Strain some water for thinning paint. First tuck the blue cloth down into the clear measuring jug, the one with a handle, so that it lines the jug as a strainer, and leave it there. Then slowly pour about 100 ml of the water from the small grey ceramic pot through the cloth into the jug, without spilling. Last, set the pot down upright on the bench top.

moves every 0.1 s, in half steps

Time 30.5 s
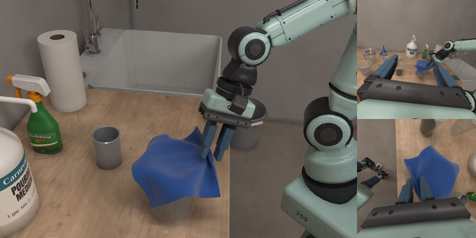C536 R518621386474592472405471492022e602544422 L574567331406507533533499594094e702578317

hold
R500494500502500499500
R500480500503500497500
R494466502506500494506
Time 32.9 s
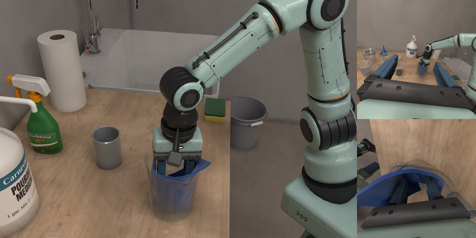C536 R500641386495600499401495488046e564550415 L574567331406507533533499594094e702578317

hold
R500500500500500500505
R500500500
hold
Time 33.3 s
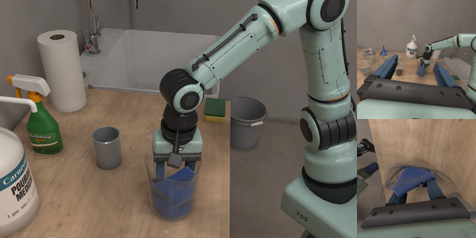C536 R500642386495600498401495488051e564550414 L574567331406507533533499594094e702578317

R500500500500500500496
hold
hold
hold
hold
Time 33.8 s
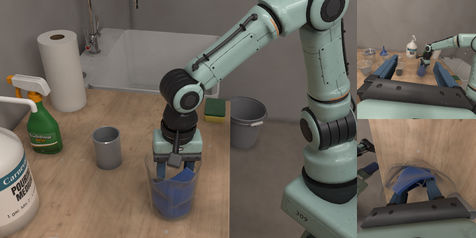C536 R500642386495600498401495488047e564550414 L574567331406507533533499594094e702578317

R501496491500500500494
R503492482500500500490
R503484472500500500493e502500493
R504474467500502500500
